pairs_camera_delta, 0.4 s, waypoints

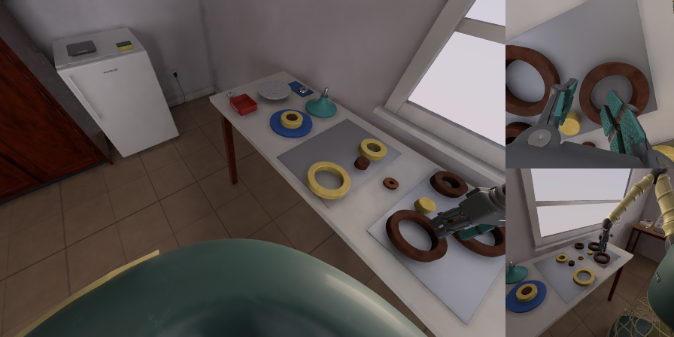R 540 162 534, 0 61 79, -100 -6 4, 52. Camera 602, 0 -62 -78

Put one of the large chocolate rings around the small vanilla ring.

position x=+5 y=+22 z=+30 rotation rx=-0.3 ry=+0.3 rz=-0.1
